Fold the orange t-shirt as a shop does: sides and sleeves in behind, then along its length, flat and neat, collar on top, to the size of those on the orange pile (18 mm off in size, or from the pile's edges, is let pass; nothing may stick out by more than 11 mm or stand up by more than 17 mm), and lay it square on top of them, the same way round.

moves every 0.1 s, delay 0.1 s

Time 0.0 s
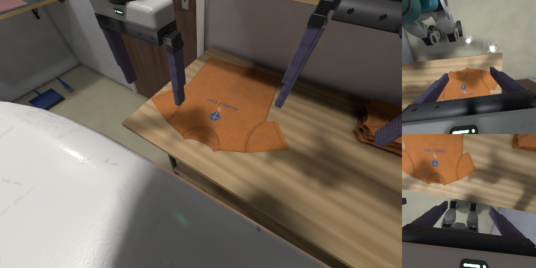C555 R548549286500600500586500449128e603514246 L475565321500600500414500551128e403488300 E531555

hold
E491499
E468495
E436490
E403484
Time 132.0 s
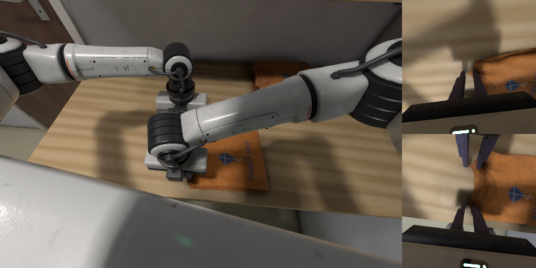C557 R489624288501599510600500492022e560534285 L489622319500599489600500493022e416546310 E514557

hold
R500495500500500500518 L500494501500500500518
R500489500 L499487501
R500486500 L498484500
R501486500 L498485499500501501500
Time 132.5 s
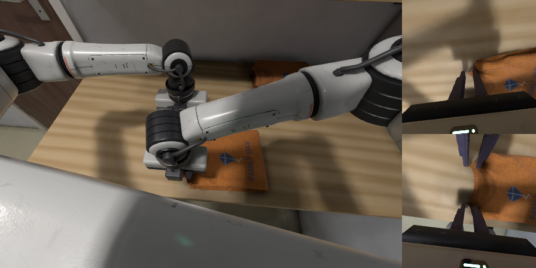C558 R488621288501599510600500492022e560533285 L489619319500599490600499493022e416545310 E514557

R501487500500504501500 L498488500500504501500
R503488500499507501500 L497491501501507500500
R508489500498510500500 L493493501502510500500
R513490501498513500500 L491494502502513501500
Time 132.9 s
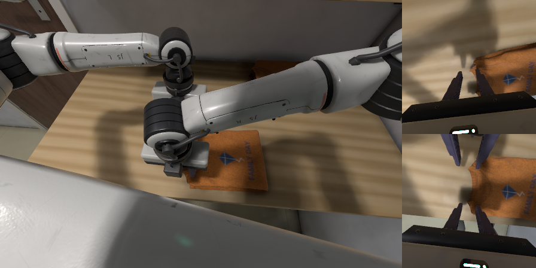C558 R489616288501599510599501487040e562530285 L487614319499600490599500487040e415542310 E514557

R519491502498514501500 L489494502502515501500
R524491502498514501500 L487494503503515501500
R529490502498515501500 L486495503503515501500
R533491502498515501500 L485495503503515501500
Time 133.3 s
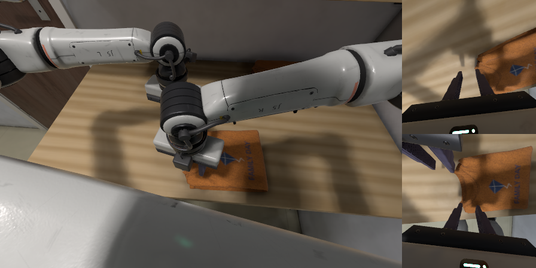C558 R497611288501600507594501467040e570528284 L483611320496600495594502466040e412540309 E514557

R536492503498515501500 L485495503502515501500
R537493504498515500500 L486496503502515501500
R537494504498515500500 L487497503503515501500
R536495504498515501500 L488497502503515501500
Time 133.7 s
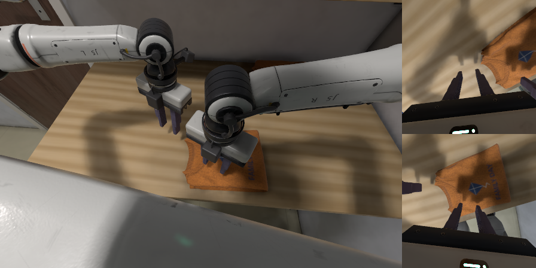C558 R513608290501600504584501446040e586526280 L476609322494600500584505445040e407538307 E514557

R535497505498516501500 L492497502503515501500
R532498505498516501500 L495498502503516500500
R529499505497516502500 L499499501501517498500
R526500506497516504500 L501499501500516495500
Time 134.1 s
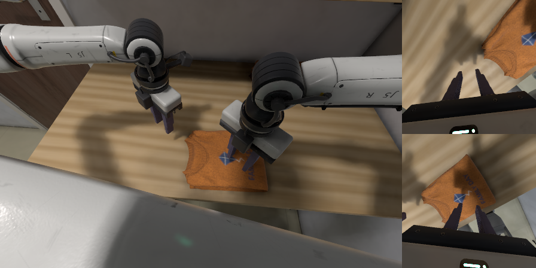C558 R528606292499600501569501427040e600526273 L473608323494600506568509427040e403537304 E514557

R525501508498517505500 L502498500500516494500
R525500509498517505500 L502498500500517494500
R524500509498516505500 L503499500500517494500
R523501510498516505500 L503500499500516494500
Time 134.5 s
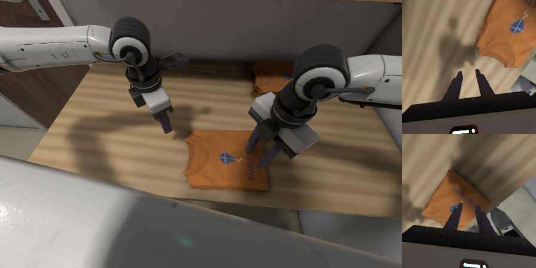C558 R539606295492600498548503412040e612528264 L473607323504600507548504412040e397537301 E514557

R523501511498516505500 L503499499500516494500
R522500511499515505500 L503499500500516494500
R521500511499514505500 L504499500500515494500e492497494
R521501512498515505500e511502485 L504499499500514494500
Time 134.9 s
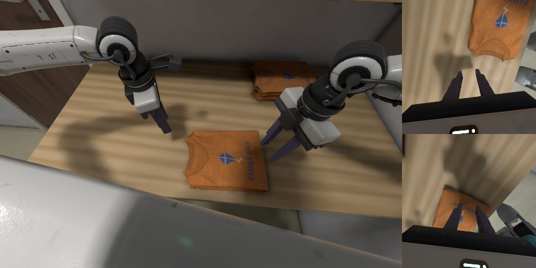C558 R549606300483599499525503403040e620530255 L475607323514599505525501403040e393538298 E514557

R520501512498514504500e509500487 L504499499501514495500
R519501512499514504500e507501489 L504500499500514495500
R518502512499513504500 L504500499500513495500
R516502512499512504500 L505499499500512495500
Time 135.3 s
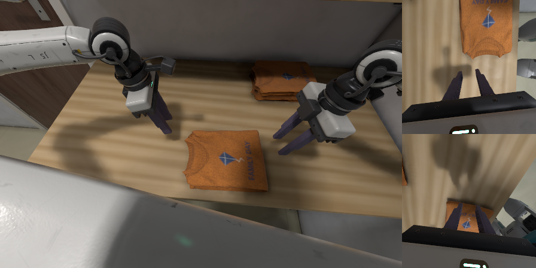C558 R558606305476597501503501400040e624531249 L476607322523597501503500400040e390537296 E514557

R510501507499507502500 L503499499500507497500
R504500502500502501500 L501500500500502499500
hold
R500500500
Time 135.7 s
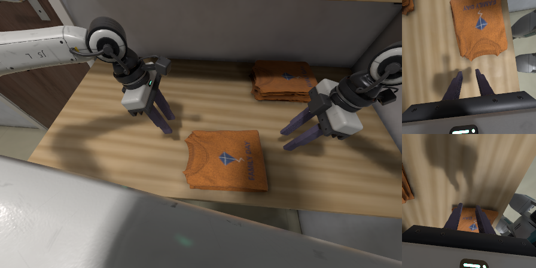C558 R563607308472596502492500400040e626532246 L478606322527596498492501400040e389538295 E514557

R499500500500500499540 L501500500500500500540
R494500500500500499540 L507500497500500500540
R488500500500500500540 L514500493500500500540
R484501501500500500534 L519501490500500500540
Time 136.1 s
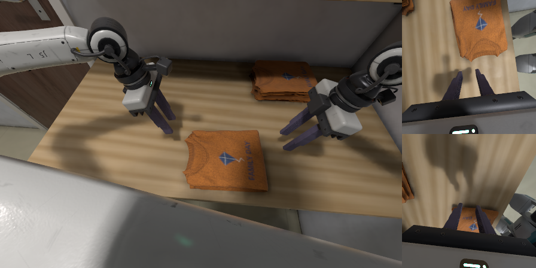C558 R562607308473596502492500400051e625532247 L479607321528596498492500400040e390538295 E514557

R482501501 L521501490500500500540
R481501500 L522501489500499500526
R481502500 L523502489
R482503501500499500500 L522503489
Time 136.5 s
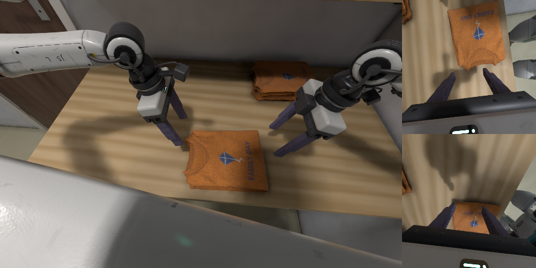C558 R554607308473596502492500400080e622532251 L488607317527596498493500400085e396539300 E514557

R484503501 L520503490
R486503500 L517504492
R489504500 L513505493499499500500
R493507500 L509507496
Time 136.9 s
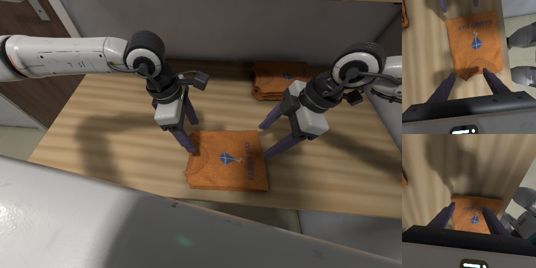C558 R547608308473596502493500400085e619533256 L497608313527596499493501400085e404541305 E514557

R495509501 L506509497
R496511500 L504512498
R497514500 L503515499
R499516500 L502517499
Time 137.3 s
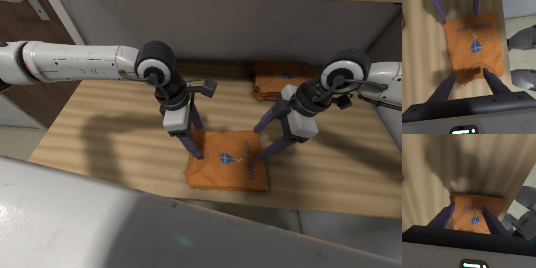C558 R544612309473596502493500400085e618535258 L500612311527596498494500400085e407543306 E514557

R499516500e498504502 L501517499
R499515500 L501515500
R500512501 L500512500
R500507500500499500500 L500507500
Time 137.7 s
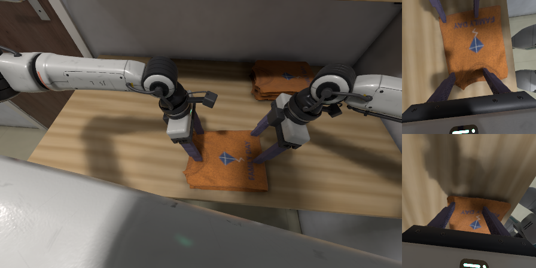C558 R544619309473596502493500400085e617537259 L500619311527596498494499400085e408547306 E514557

R500502500
hold
hold
R500501499
L500502500
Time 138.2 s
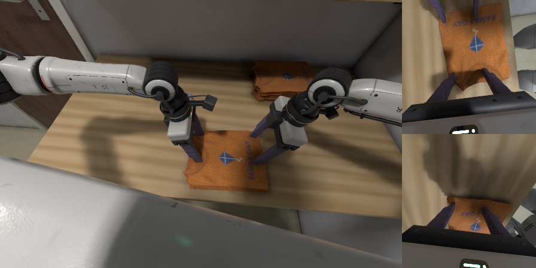C558 R544621309473596502494500400085e616538259 L500621311527596498494500400085e408548306 E514557

R500502500
R500502500 L500502499
R500502500
R500502500 L500502499
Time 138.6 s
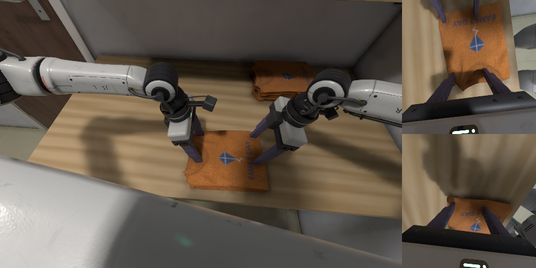C558 R544621309473596502494500400085e616538259 L500622311527596498494500400085e408548306 E514557

R500502500 L500502500
R500502500 L500502500500500500500
R500502500 L500502500
R500502500
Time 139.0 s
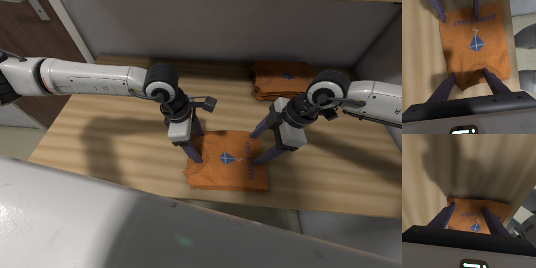C558 R544622309473596502494500400085e616539259 L500622311527596498494500400085e408548305 E514557

R500502500 L500502500
R500502500
hold
R500503499 L500502500
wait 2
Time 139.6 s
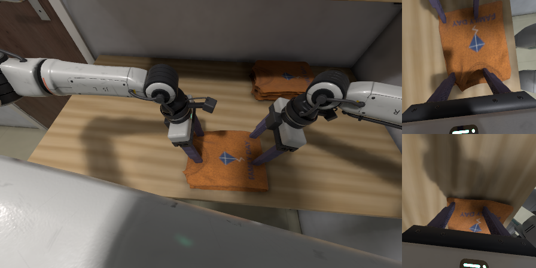C557 R544622309473596502494501400085e616539259 L501622311527596499494501400085e408548306 E514557

R500502500
hold
L500502499
R500502499 L500502498
R500502497 L499502496
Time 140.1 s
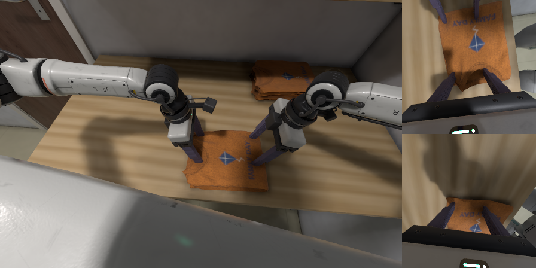C557 R544622309473596502494500400085e616539259 L501623311527596499494501400085e408548306 E514557

R500502495 L499502494
R500502493 L499503493
R500503493 L499502493
R500503493 L499502493
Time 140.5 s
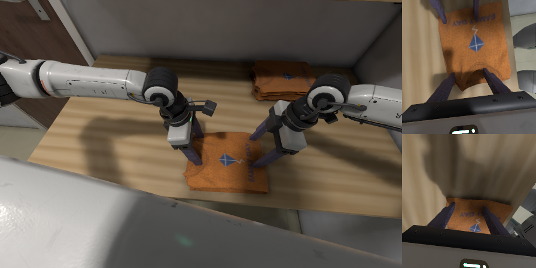C557 R543623307473596502494501400085e617539258 L500623309528596499494501400085e407549305 E514557

R500502494 L500503494
hold
hold
hold
R501503498 L499502497
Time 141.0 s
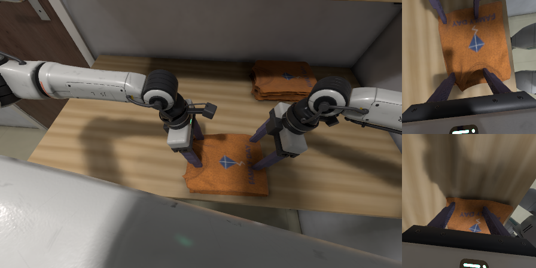C557 R543623305473596502494501400085e618539257 L500623307527596499494501400085e407549305 E514557

R501503495 L499502495
R500502492 L499502493
R500503491 L499502491
R500503490 L499502490
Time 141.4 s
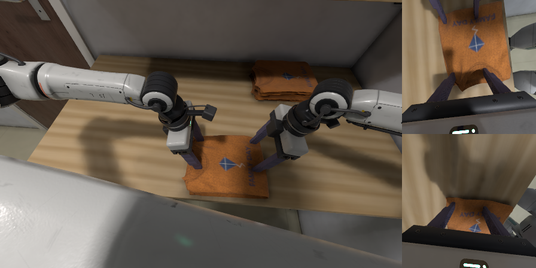C557 R543623303473596502494501400085e618539256 L500623306528596499494501400085e407549305 E514557

R500503489 L499502489
R500503488 L499503488
R500503487 L499502487
R500503486 L499502487
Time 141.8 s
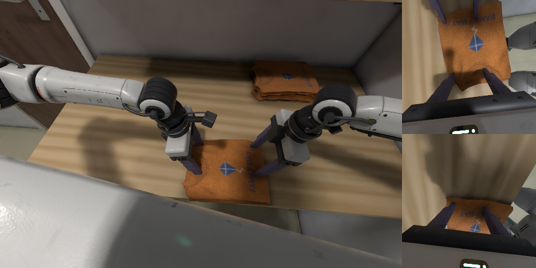C557 R543623299473596502494501400085e620539255 L500623301528596499494501400085e407550305 E514557

R500503486 L499502487
R500503487 L499502487
R500503487 L500502487
R500502488 L500502488
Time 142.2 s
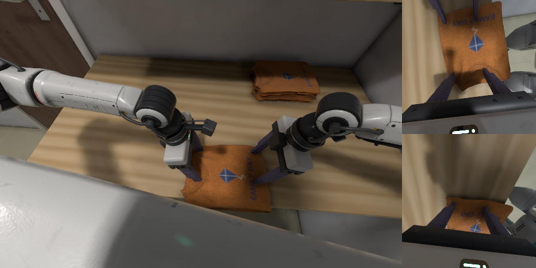C557 R543623294473596502494501400085e622539252 L500623296528596499494501400085e407550304 E514557

R501502489 L499502489
R500503490 L499502490
R500503492 L499502491
R500502494 L500502493
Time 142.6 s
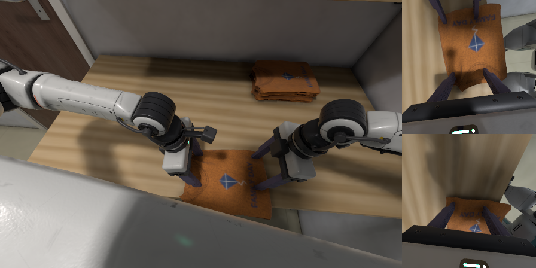C557 R543623290473596502494501400085e623539250 L500623292527596499494501400085e407551304 E514557

hold
hold
hold
R501496498 L500496499
R501489498 L500489499
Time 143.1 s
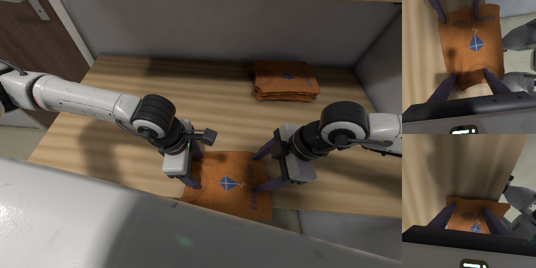C558 R543623289473596502494501400085e623539250 L500623291527596499494501400085e407552304 E514557

R500482500 L500482499
R501478501 L499478500
R505476500 L494477501
R508476499 L489476501
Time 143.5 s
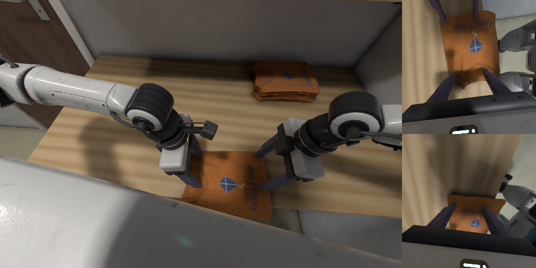C558 R543616289473596502494500400085e624536249 L499616291527596498494500400085e407548305 E514557

R511479499 L486479500
R511483500 L487483501
R507491500 L492491501
hold
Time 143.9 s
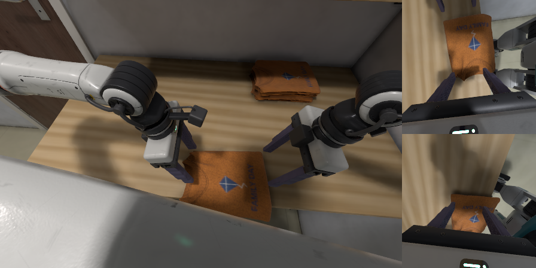C558 R547606288473596502494500400085e627532244 L494606291528596498494500400085e401543303 E514557

L500500500
hold
hold
B494500500
B485500500
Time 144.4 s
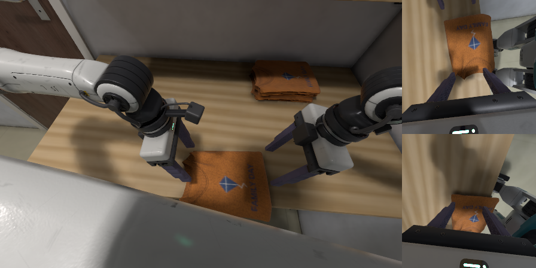C558 R548606288473596502494500400085e627532244 L493606291527596498494500400085e400543303 E514557

B473500500
B463500500
B454500500
B447500500
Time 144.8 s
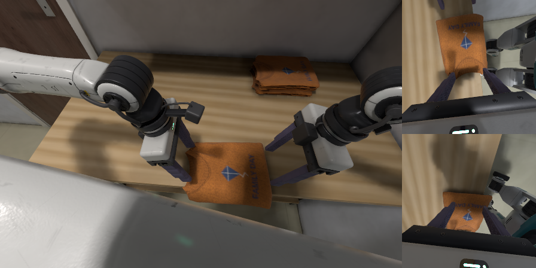C558 R548606288473596502494500400085e627532244 L493606291527596498494500400085e400543302 E514557

B441500500
B437500500
B435500500
B434500500
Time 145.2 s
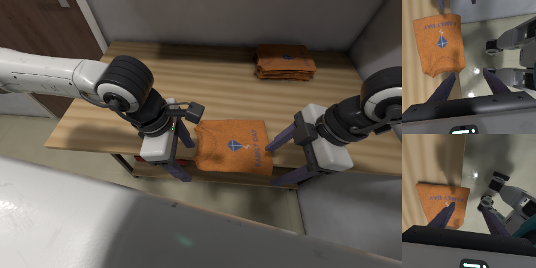C558 R548606288473596502494500400085e627532244 L493606291527596498494500400085e400543302 E514557

B435500500
B439500500
B444500500
B451500500
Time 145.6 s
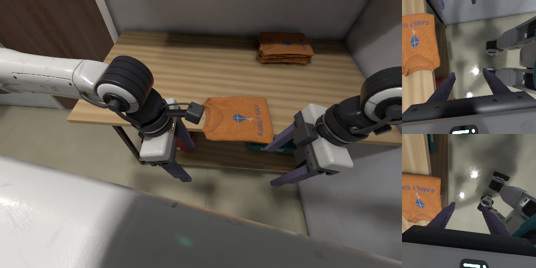C557 R548606288473596502494500400085e627532244 L493606291527596498494500400085e401543303 E514557

B459500500
B468500500
B479500500
B490500500
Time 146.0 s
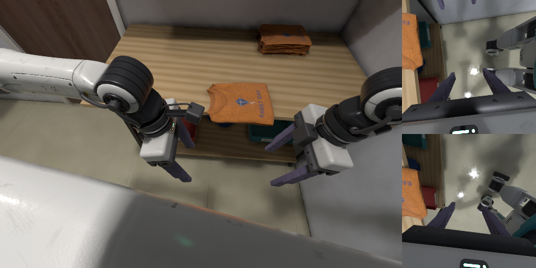C557 R548606288473596502494500400085e627532244 L493606291527596498494500400085e401543303 E514557

L500501501
hold
hold
hold
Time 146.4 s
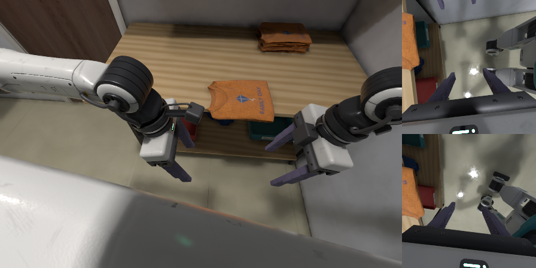C558 R548606288473596502494500400085e627532244 L493606291527596498494500400085e400543302 E514557

hold
E490497
E468489
E443481
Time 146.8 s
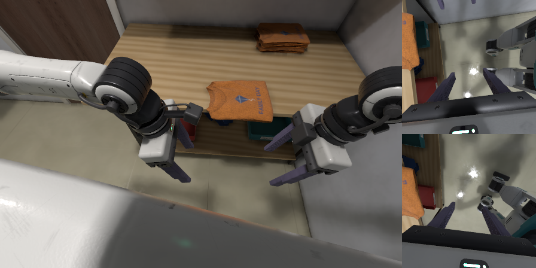C557 R546606289473596501496500400085e627532247 L492606291527596499496500400085e399543300 E513557

E433478
E445482
hold
hold
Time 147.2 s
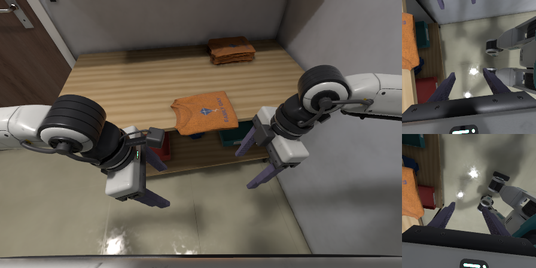C552 R530608297474596495521500402085e618534276 L476608285527596506521500402085e384545271 E499552

hold
hold
hold
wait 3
R497501501499502502500
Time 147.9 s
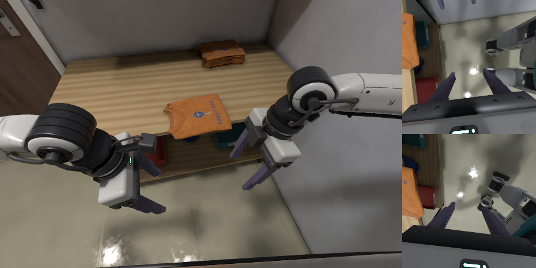C552 R527608298474596494524500403085e616534279 L475608284527596506524500403085e383545268 E497552

R492503502498505504500
R487505503498508506500
R482506504497511509500
R478507506495515511500
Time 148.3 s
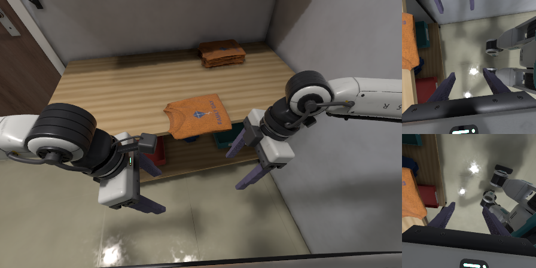C552 R523610299466594494515499401085e616536279 L475608284527596506524500403085e383545268 E497552

R475508509494518513500e503511497
R473508512493520516500e501511497
R473507514491523518500e504514494
R474506518490525519500e504517493
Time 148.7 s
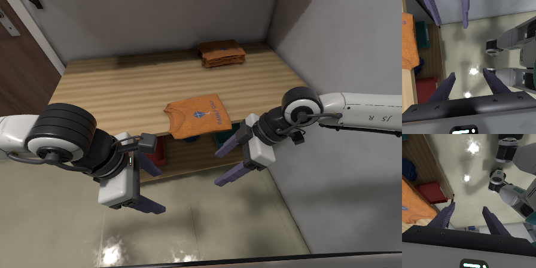C552 R512613303446584497488488401085e617541278 L475608284527596506524500403085e383545268 E497552

R477506522489527520500e503518493
R481506526488529521500e504519491
R486506528487530522500e504520490
R493506530487531522500e504519489
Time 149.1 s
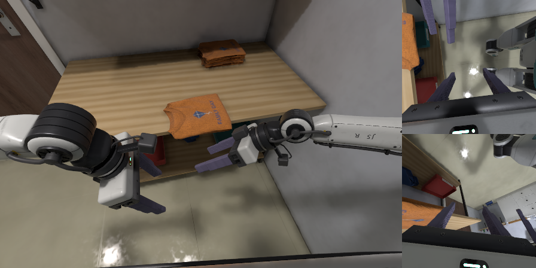C552 R502616313425565510457463418085e618549275 L475608284527596506524500403085e383545267 E497552

R501507532487531523500e504519488
R509508532487531524500e504519487
R518509531487530524500e504518486
R525509528488529523500e504517485
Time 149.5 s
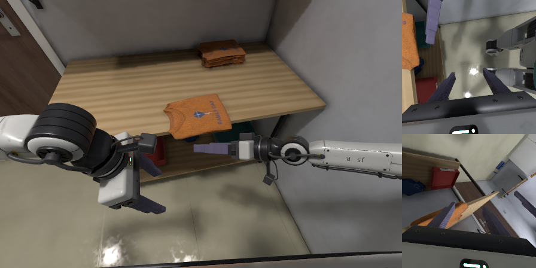C552 R504619327417542537445431453085e619557271 L475608284527596506524500403085e383545268 E497552

R531510525490527523500e504516485
R537511521492526522500e503515486
R539510515493524521500e503514485
R540509510495522519500e503513485
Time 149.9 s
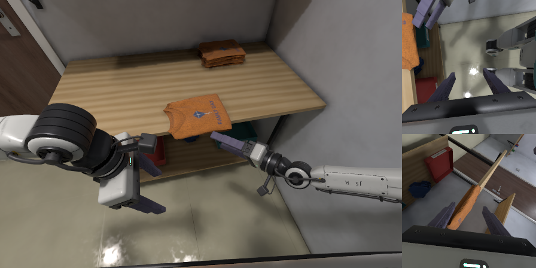C552 R518623336426522564460410485085e621564265 L475608284527596506524500403085e383545267 E497552

R540508506496519518500e502511487
R539507503497517516500e502509488
R536505500499515514500e502508489
R532504497500512512500e502507490
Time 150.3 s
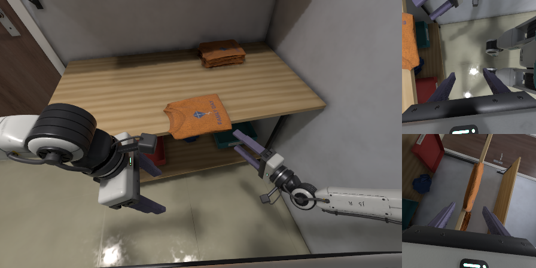C552 R535627339443509581483401499085e622569259 L475608284527596506524500403085e383545267 E497552

R527503496500510511500e501506492
R522502496500508508500
R515502497500505506500
R509500499500503504500
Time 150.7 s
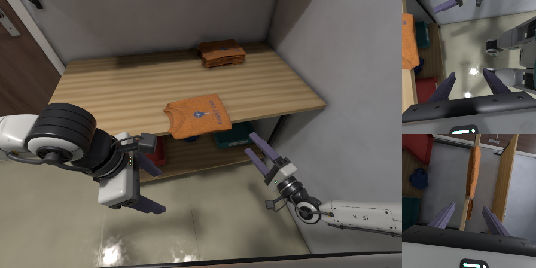C552 R546628337453501588498400500085e623571255 L475608284527596506524500403085e383545268 E497552

R504500499
hold
hold
R499500500
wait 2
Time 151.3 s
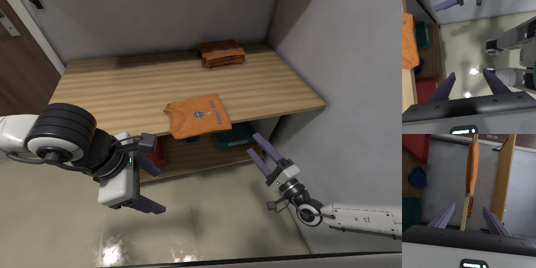C552 R548628337455500589500400500085e623571254 L475608284527596506524500403085e383545268 E497552

R499500501
hold
hold
R500500500
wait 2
L502500499500500499500
L507501498498499497500
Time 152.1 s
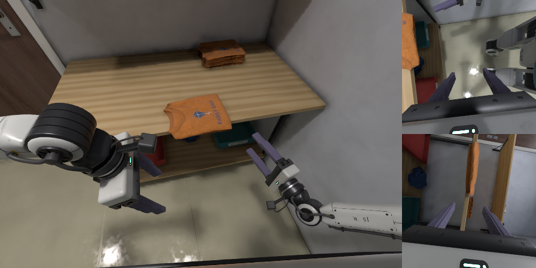C552 R547628337455500589500400500085e623571254 L475608284527596506524500403085e383545268 E497552

L514502497497498494500
L520503495496498491500
L526503494494497488500
L531502493493496485500e501511497
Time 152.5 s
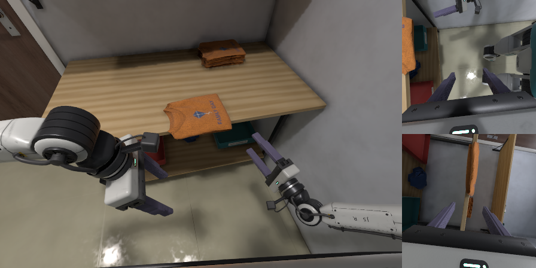C552 R547628337455500589500400500085e623571254 L480609283535594503525494403085e383548267 E497552

L536500493492494483500e501513497
L539497494491493481500e502516496
L542494496490491478500e502519494
L542491499489489476500e502520492
